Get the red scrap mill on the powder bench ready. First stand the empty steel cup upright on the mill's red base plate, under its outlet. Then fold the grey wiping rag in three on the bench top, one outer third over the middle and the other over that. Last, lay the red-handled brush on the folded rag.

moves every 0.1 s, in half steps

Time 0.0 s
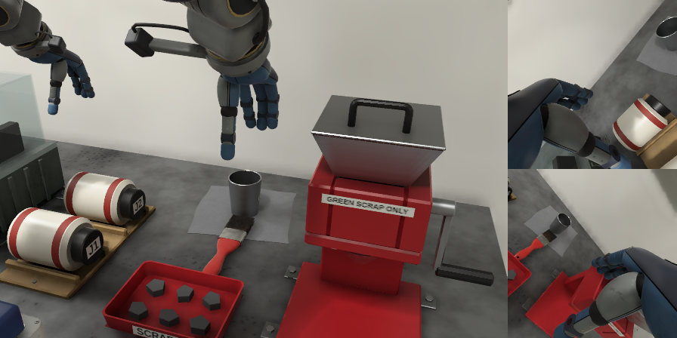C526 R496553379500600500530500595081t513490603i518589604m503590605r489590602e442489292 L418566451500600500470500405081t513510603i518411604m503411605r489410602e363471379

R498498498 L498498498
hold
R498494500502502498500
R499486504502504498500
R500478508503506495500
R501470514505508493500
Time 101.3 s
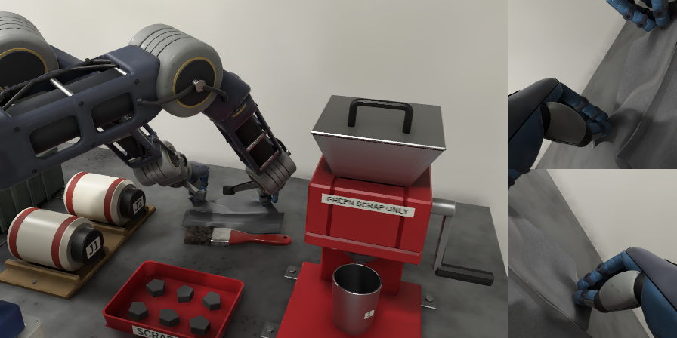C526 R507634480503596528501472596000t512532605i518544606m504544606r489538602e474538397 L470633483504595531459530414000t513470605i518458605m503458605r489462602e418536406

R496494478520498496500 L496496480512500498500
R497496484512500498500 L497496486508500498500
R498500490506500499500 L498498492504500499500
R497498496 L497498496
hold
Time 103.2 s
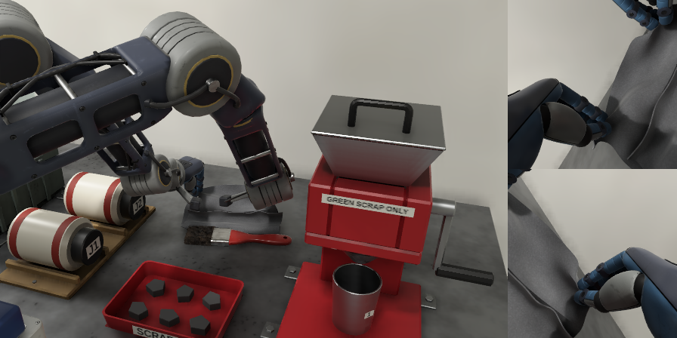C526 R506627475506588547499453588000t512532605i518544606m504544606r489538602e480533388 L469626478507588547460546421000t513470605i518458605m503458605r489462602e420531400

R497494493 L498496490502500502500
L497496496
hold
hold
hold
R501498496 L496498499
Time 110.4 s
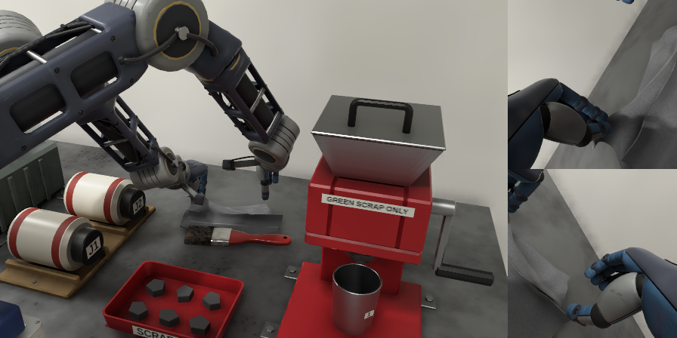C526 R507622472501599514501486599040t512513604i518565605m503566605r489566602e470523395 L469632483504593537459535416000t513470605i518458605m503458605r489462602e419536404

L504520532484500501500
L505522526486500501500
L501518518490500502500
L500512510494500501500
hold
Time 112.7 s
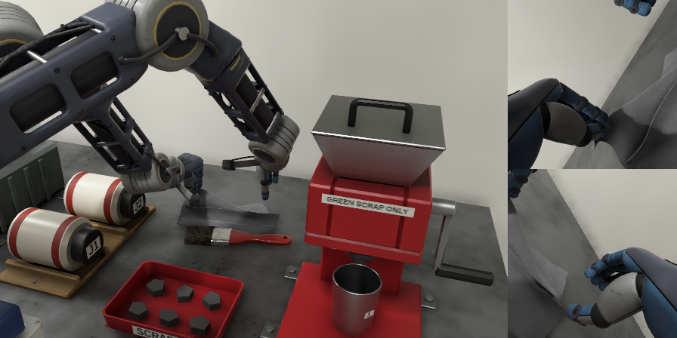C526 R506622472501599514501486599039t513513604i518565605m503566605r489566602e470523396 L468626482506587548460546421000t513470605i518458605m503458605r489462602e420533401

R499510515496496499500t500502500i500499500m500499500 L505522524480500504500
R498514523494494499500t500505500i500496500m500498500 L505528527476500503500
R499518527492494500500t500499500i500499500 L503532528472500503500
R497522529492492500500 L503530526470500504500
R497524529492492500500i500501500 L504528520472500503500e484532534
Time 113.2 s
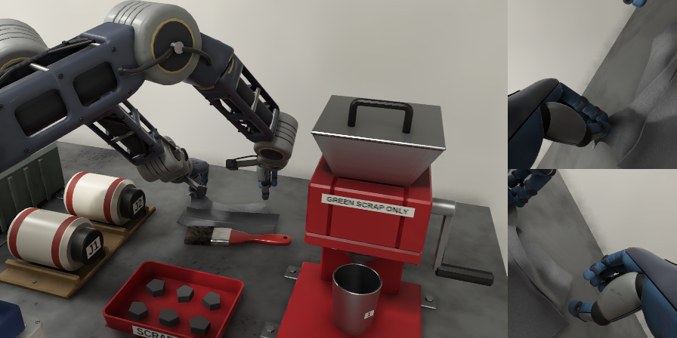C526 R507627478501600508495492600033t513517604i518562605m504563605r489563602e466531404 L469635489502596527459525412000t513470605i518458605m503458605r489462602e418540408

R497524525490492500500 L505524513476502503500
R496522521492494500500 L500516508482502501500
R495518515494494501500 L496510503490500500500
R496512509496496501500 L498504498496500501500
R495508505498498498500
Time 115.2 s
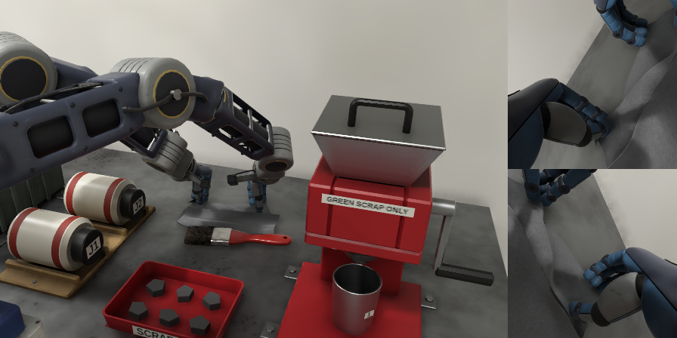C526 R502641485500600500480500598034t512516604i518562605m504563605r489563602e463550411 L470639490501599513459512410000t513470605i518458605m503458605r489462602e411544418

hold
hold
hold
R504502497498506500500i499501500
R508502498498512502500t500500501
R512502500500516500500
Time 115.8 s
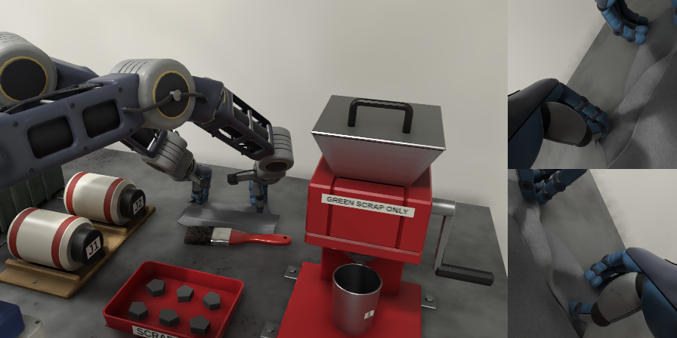C526 R503641485499600500484500599033t512516604i517562605m504562605r489563602e463550411 L470639491501599513459512410000t513470605i518458605m503458605r489462602e411544418

R516502501500518500500
R516502501498518500500
R516502501500520500500
R515502501500518498500
R513502502500514498500i501500501m499501501
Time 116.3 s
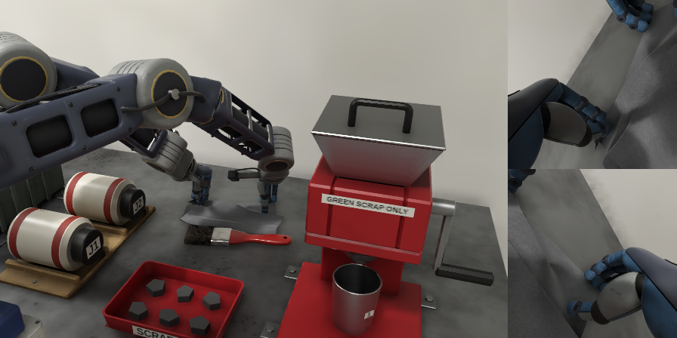C526 R507641486499600500500500600034t513516605i517563605m504562605r489563602e462550412 L470639490501599513459512410000t513470605i518458605m503458605r489462602e411544418

R506502501500508500500t499500499i501500500
Rt499500499
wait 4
R499504496
R499506496
Rm500502500
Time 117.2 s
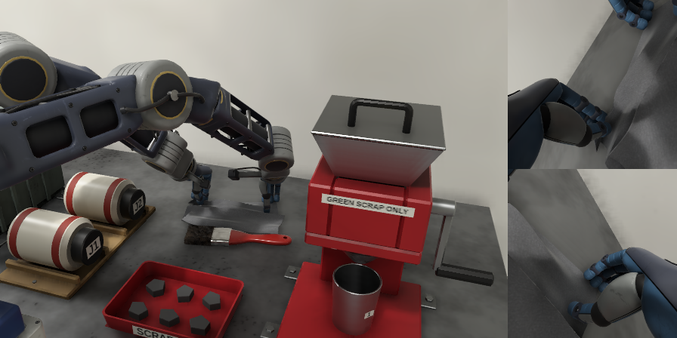C526 R508641487499600500504500600033t512516604i518562605m503562605r489563602e461551412 L470639490501599513459512410000t513470605i518458605m503458605r489462602e411544418

R499506494m500503501
Rt500500501
Ri499501501
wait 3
Rt500505500i500495500m500498501r500496500
Rt500506500i500493500m500495500r500494500
Rt500506500m500494500r500494500
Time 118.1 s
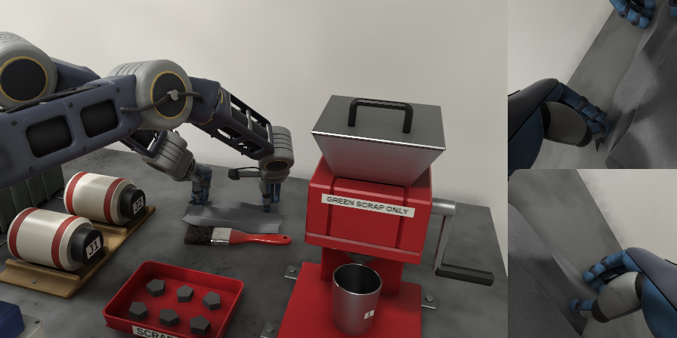C526 R508641487499600500504500600026t512520605i518558606m503559606r489559602e461551412 L470639490501599513459512410000t513470605i518458605m503458605r489462602e411544418

R499506494t500506500i500493500m500494500r500494500
Rt500506500i500493500m500495500r500494500
Ri500493500m500494500r500494500
Rt500506499i500492499m500494499r500494500
Rt500506500i500492500m500494500r500494500
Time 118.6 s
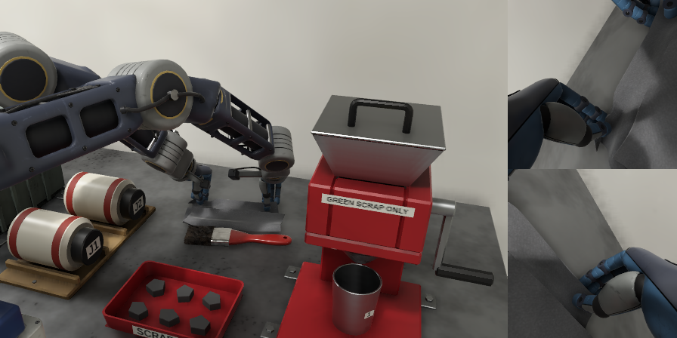C526 R508641487499600500504500600008t513528605i518548606m503550605r489550603e462551412 L470639491501599513459512410000t513470605i518458605m503458605r489462602e411544418

Rt500505500i500493500m500495500r500494500
Rt500505500i500493499m500495500r500494500
Rt500506500i500492498m500495500r500494499
Rt500503500i500496499m500495500r500493499
R497506496t500502499m500495500r500494500
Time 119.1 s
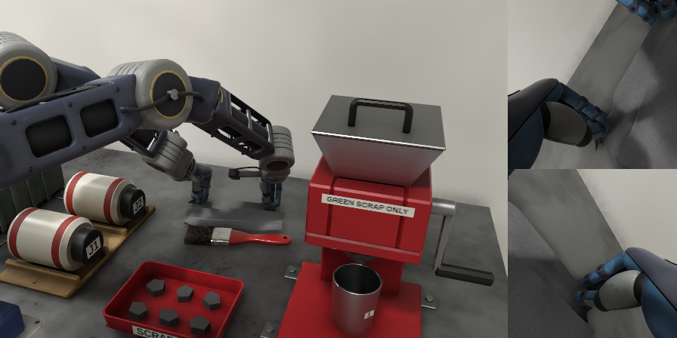C526 R509640486499600500505500600001t513531606i518544606m503544606r489541602e461551412 L470639490501599513459512410000t513470605i518458605m503458605r489462602e411544418

R497506496m500494499
Rt500508498i499495498m500498499
Rt500513496i499493497m500498498
Rt501518495i499491497m501498498
hold
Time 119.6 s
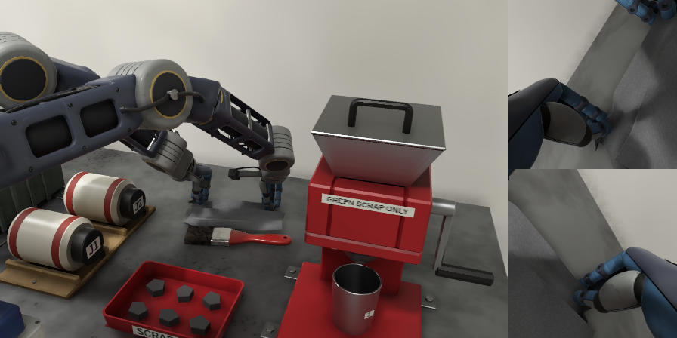C526 R509641486499600500504500600000t513531605i519544606m503544606r489538603e461551412 L470639490501599513459512410000t513470605i518458605m503458605r489462602e411544418

hold
Ri498490496
hold
R497506496m500495497
R499500494504500499500 L500496498502500500500e508500488
R498492490508500498500 L499494496506500497500
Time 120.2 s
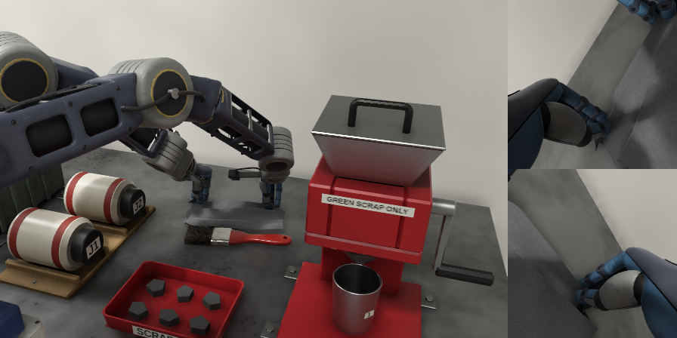C526 R509640486500600502504498600000t513532605i518545606m503544606r489538603e462550411 L470639491501599514459513410000t513470605i518458605m503458605r489462602e412544417

R501490482514500497500 L498492488510500498500
R500490478518500497500 L495486485512500498500
R499492476520500496500 L492482481512500500500e537494440
R497492474520500498500 L492482479514498499500e518484464
R495490474522500498500 L492486477516498497500e505480485
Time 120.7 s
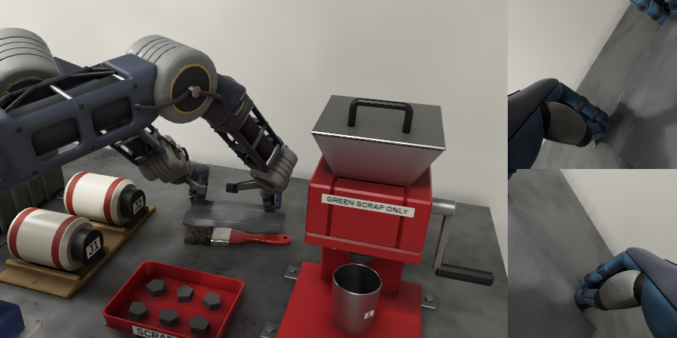C526 R508638481502598518504482598000t513532605i518545606m503544606r489538603e471542402 L469636487503597525459524412000t513470605i518458605m503458605r489462602e421542404

R495490476524500495500 L495488473518500497500
R496488478526500495500 L496488470520500496500
R496490480526498497500 L496490470522500496500e501488494
R497494486518498497500 L498494480516500497500e498494500
Re510506488
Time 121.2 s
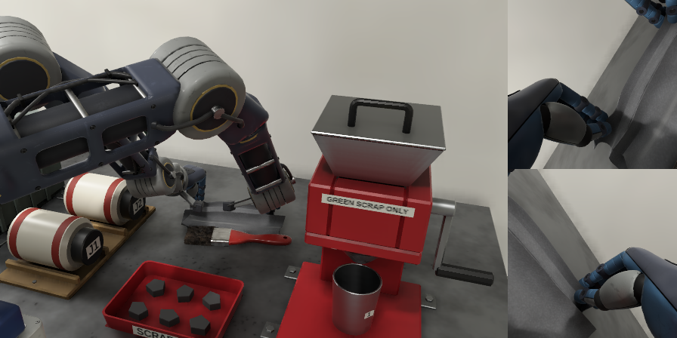C526 R508636477505593537503463593000t513533605i518545606m503544606r489538603e481541390 L469633481505591540460539417000t513470605i518458605m503458605r489462602e421537402

R498498498502500500500
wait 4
R498498498
hold
R498496498 L498496498
R498490500506500501500 L498490498504502501500
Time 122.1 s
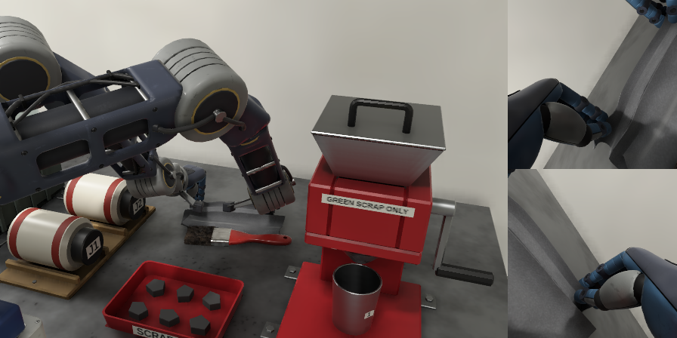C526 R508636477505592538503462592000t513533605i518545606m503544606r489538603e482542389 L469633481505591540460539417000t513470605i518458605m503458605r489462602e421537402

R498484502512500500500 L498486500508502500500
R498482502514500497500 L498482502510500500500
R499480504514500497500 L499482504510500498500
R501480504512502498500 L499484504510500498500
R500484502510502498500 L498486502508500498500
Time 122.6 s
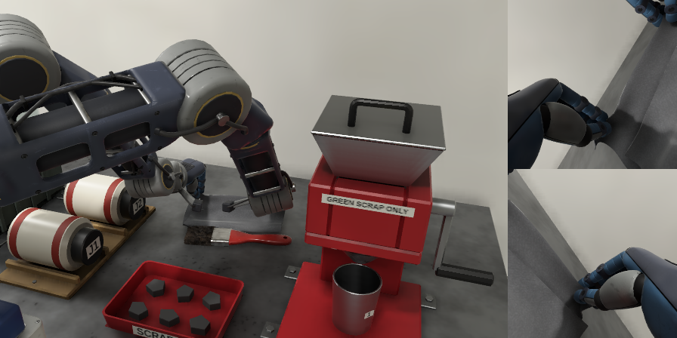C526 R508632479506587548503452587000t513533605i518545606m503544606r489538603e483542387 L469629483506587548460546421000t513470605i518458605m503458605r489462602e421537401

hold
L498496500502500500500
L498498498
hold
hold
R498502498500498500500 L499502496
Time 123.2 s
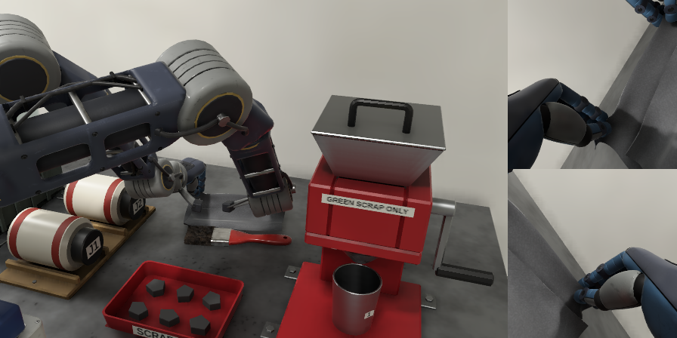C526 R508631479507587549503450587000t513533605i518545606m503544606r489538603e483542386 L469629483506587549460547422000t513470605i518458605m503458605r489462602e421537401

R495506497 L499506494
R497508494 L498510490
R497508494 L496508491
R497506496 L496506491e506508491
R497502496 L497504493e506508491
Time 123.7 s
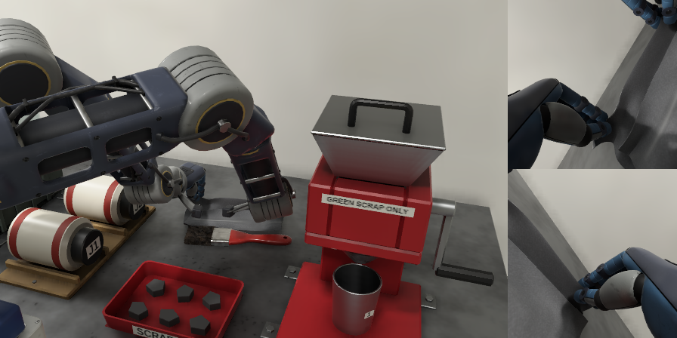C526 R508634478506587549503450587000t513533605i518545606m503544606r489538603e484544386 L469631481506587549460547422000t513470605i518458605m503458605r489462602e422538399

Le504506497
hold
L500498498
hold
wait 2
L499494504502498500500
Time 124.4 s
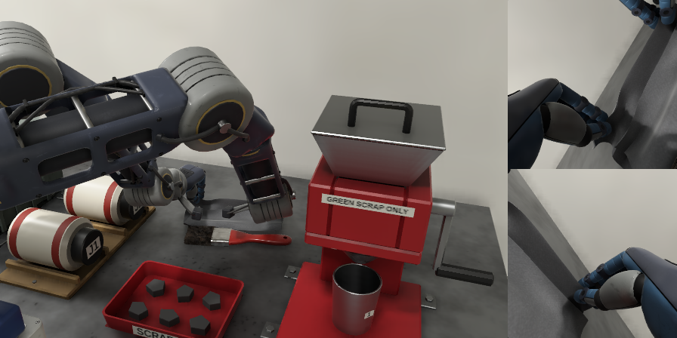C526 R508634478506587549503450587000t513533605i518545606m503544606r489538603e484544386 L469632480506587549460547422000t513470605i518458605m503458605r489462602e423539399

L498492509
L498492511
L500492512
L500494512
L498496509
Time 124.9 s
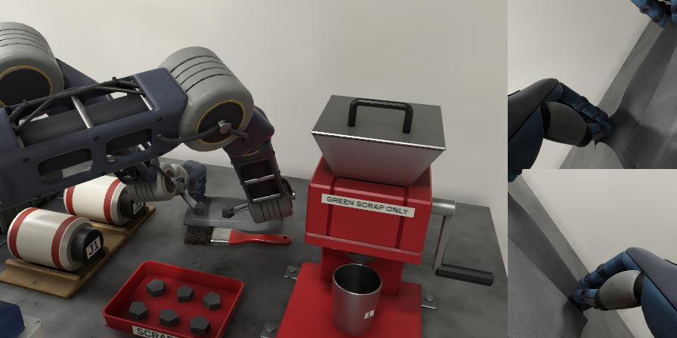C526 R508634478506587549503450587000t513533605i518545606m503544606r489538603e484544386 L469631483506586550460548422000t513470605i518458605m503458605r489462602e422539400

hold
L498496500
hold
hold
L499498504
L500500510
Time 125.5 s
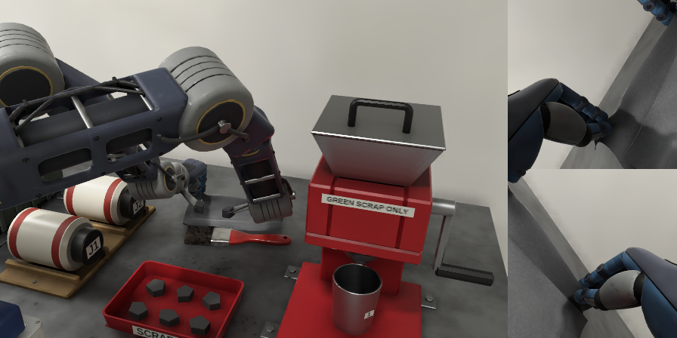C526 R508634478506587549503450587000t513533605i518545606m503544606r489538603e484544386 L469630485506586550460548422000t513470605i518458605m503458605r489462602e422539401

L500502512
L500502510
L499500506
L498498500
L497498494
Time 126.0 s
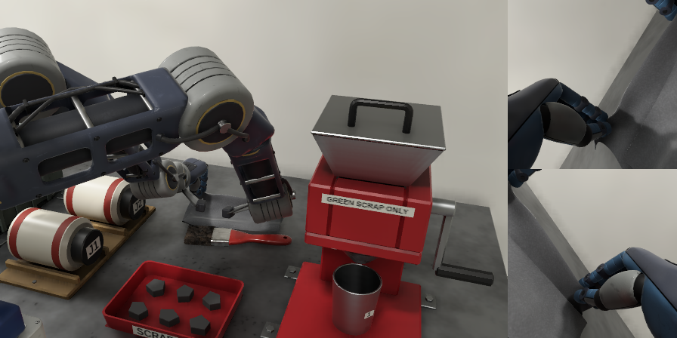C526 R508634478506587549503450587000t513533605i518545606m503544606r489538603e484544386 L470631487506586550460548422000t513470605i518459605m503458605r489462602e422541402

L498496488
L497496484
L497496484
L495498487
L496498489
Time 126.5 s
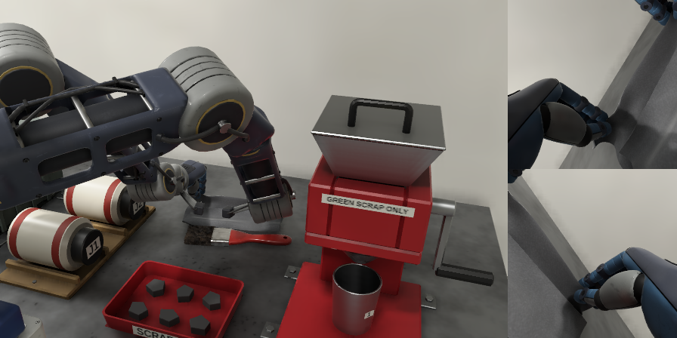C526 R508634478506587549503450587000t513533605i518545606m503544606r489538603e484544386 L469631484506586550460548422000t513470605i518458605m503458605r489462602e422540401

L498498492
hold
L498498498
hold
L498496498496502501500
R498496500492500502500 L498492502484502501500
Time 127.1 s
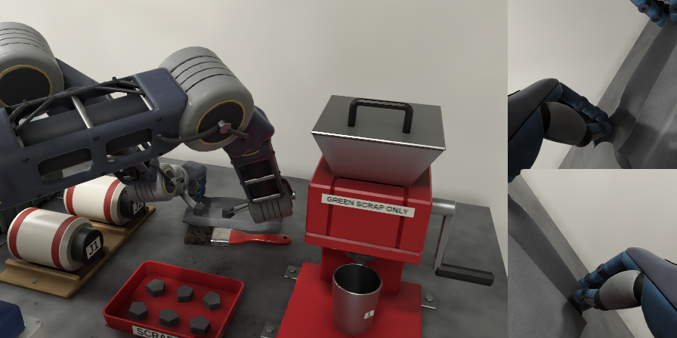C526 R508634478506587549503450587000t513533605i518545606m503544606r489538603e484544386 L469631483506587549460547421000t513470605i518458605m503458605r489462602e422539401

R498496502482500503500 L498486509470500504500
R498494502478500502500 L496484511464500505500e488476510
R498496502478500502500 L498486511464500503500e502494491
R498494502480500502500 L502492510470502502500e527528462
R500496500484500501500 L501490506476502503500e539548448
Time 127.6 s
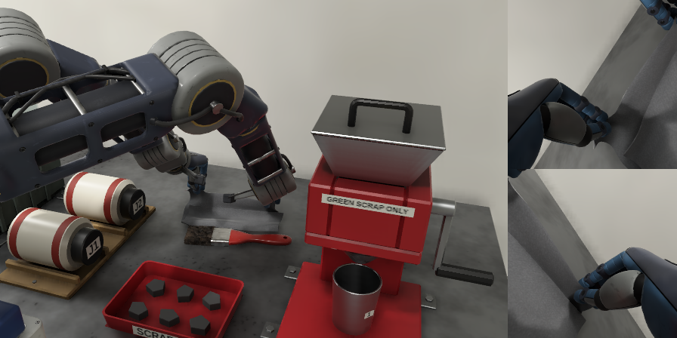C526 R508634478504594533504467594000t513533605i518545606m503544606r489538603e480539390 L469629485503598521459521411000t513470605i518458605m503458605r489462602e422537399

R500496500488500502500 L502486502480500502500e527542462
R498496500490500502500 L496492503480498504500
R498496500492500500500 L498496502484500503500
L498500498488500502500
R498498498498500500500 L497504494
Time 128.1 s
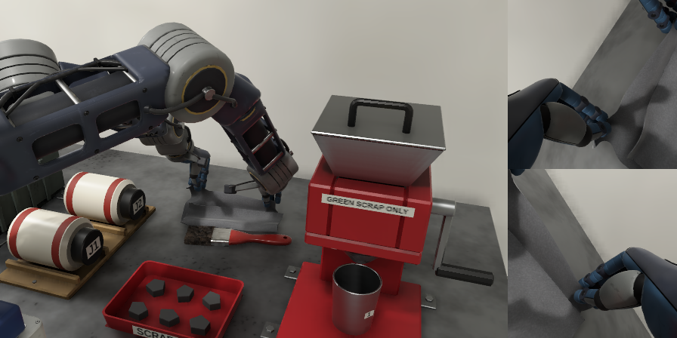C526 R508634479503597525504475597000t513532605i518545606m503544606r489538603e477537393 L470628486501600506458506409000t513470605i518458605m503458605r489462602e425544395

R497500496 L497508493
L496510491
R497500496 L497506493
hold
L500498498
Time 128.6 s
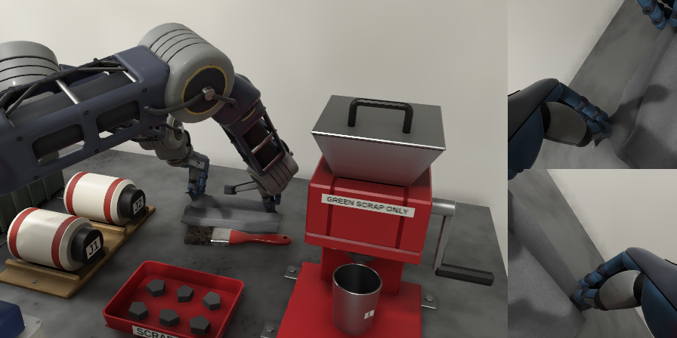C526 R508634478502597524504476597000t513532605i518545606m503544606r489538603e477538393 L469630484501600505458504409000t513470604i518458605m503458605r489462602e426544395

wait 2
L498498498
R498496498 L498494498498500500500
R498494498 L500484500490500502500
R498494500500500498500 L500478500484500501500
R498494498 L498476500482500501500
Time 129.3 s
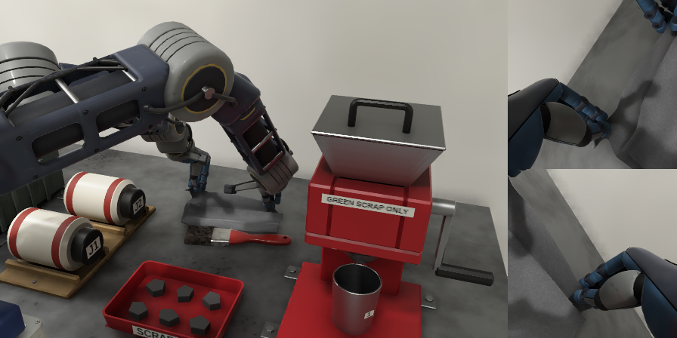C526 R508634478503597524504476597000t513532605i518545606m503544606r489538603e477537393 L470628484500600498458498409000t513470604i518458605m503458605r489462602e425545396

L498476500484500503500
R498496498 L498478500486500503500
L498484498488500502500
R498496498 L498490498
hold
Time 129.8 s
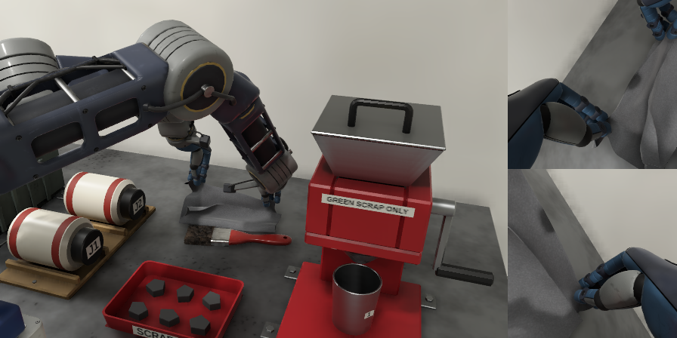C526 R508633478503597524504476597000t513532605i518545606m503544606r489538603e477537393 L470623484498599487458487410000t513470604i518458605m503458605r489462602e423544400

hold
hold
hold
R498500498506500499500 L498506500516500497500
R498500498510500500500 L498514500529500494500
R499500496512500500500 L498516500535500493500
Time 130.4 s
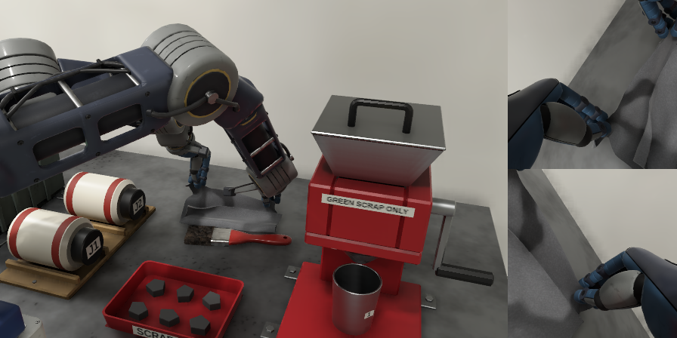C526 R508634478503596528504472596000t513532605i518545606m503544606r489538603e479538392 L470625484500600497458497409000t513470604i518458605m503458605r489462602e425544396

R498498498509498496500 L496516503535500493500
R498498502507496497500 L496514503532500496500
R498500502 L491516506526498499500
R498502502504498499500 L493512503524498497500
R499502504502496498500 L498508502530498496500
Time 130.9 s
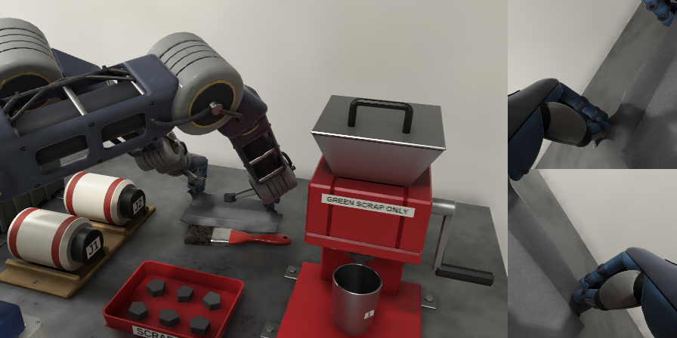C526 R508634479504594534501466594000t513533605i518545606m503544606r489538603e480540390 L469630487503597525459524412000t513470604i518458605m503458605r489462602e422538400

R499504506500496498500 L503504506534500496500
L502508500522502496500e497516515
L500502500
L498498500502500500500
R500498498
